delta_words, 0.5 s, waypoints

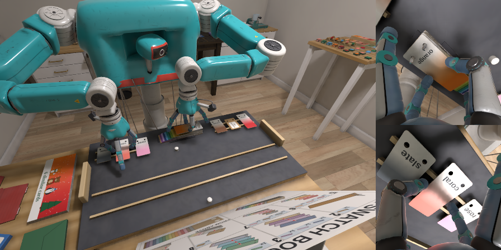R -229 455 410, -1 100 0, 95 1 32, 45, tips 0 -29 123, 96 0 109, 0 29 123, -96 0 109. L -2 436 506, 0 100 0, 32 0 -95, 31, tips 0 23 122, 76 0 122, 0 -21 122, -75 0 122. Base. Camera 495, 0 65 76, 100 1 0

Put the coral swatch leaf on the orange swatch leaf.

R close 18t500507500i500500500m500491499r500500500 L down 1 close 15t500498499i507500496m500504498r493500497 B500500500
